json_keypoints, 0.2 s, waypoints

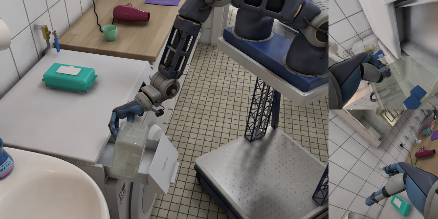R 623 -258 1297, 95 -28 11, -25 -95 -20, 81, tips 13 -10 103, 18 89 104, 3 89 105, -11 90 102. L 860 22 915, 63 62 -47, -71 70 -2, 0, tips 14 -33 104, 18 -43 106, 3 -41 104, -10 -38 102. Camera 1120 719 1635, -40 -65 -64, -86 51 1
{"right": {"points": [508.3, -224.7, 1284.7, 635.6, -210.4, 1307.5, 610.1, -305.6, 1287.5], "thumb": [12.5, -10.2, 103.3], "index": [17.8, 89.0, 104.3], "middle": [3.3, 89.5, 105.3], "ring": [-10.6, 89.9, 102.2]}, "left": {"points": [785.1, -53.0, 971.2, 853.3, 28.8, 914.9, 867.5, 14.7, 915.2], "thumb": [13.9, -33.1, 103.6], "index": [18.1, -43.0, 105.8], "middle": [3.1, -40.9, 104.2], "ring": [-9.9, -38.0, 102.0]}}

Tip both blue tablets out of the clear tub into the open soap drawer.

{"right": {"points": [508.2, -224.7, 1284.7, 635.5, -210.4, 1307.7, 610.0, -305.7, 1287.6]}, "left": {"points": [781.1, -63.3, 958.4, 852.6, 20.2, 909.1, 866.1, 5.5, 908.1], "thumb": [16.9, -68.8, 79.8], "index": [14.1, -15.7, 89.7], "middle": [3.9, -34.9, 100.9], "ring": [-8.8, -32.9, 99.2]}}
